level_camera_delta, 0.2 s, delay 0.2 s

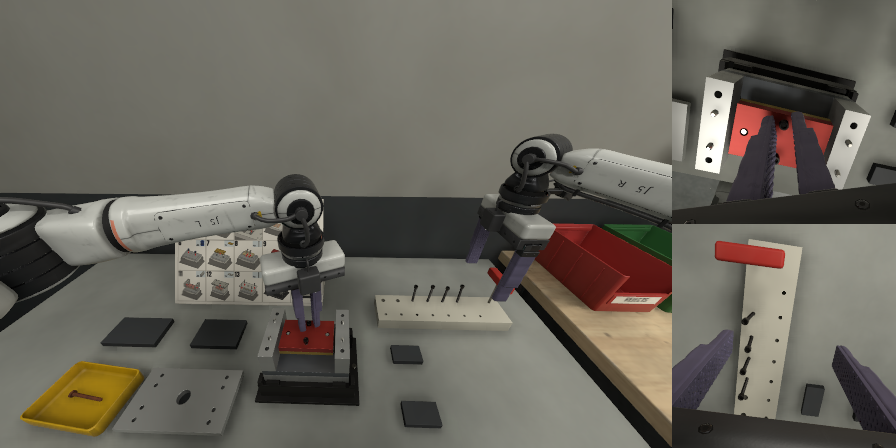R 327 349 364, 0 100 0, -3 0 -100, 102. L -54 390 280, 0 100 0, 94 0 35, 17. Base. Camera 527, 0 51 86, 100 0 0

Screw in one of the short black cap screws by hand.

R500500500500500500500 L500499500500408500500 B500500500
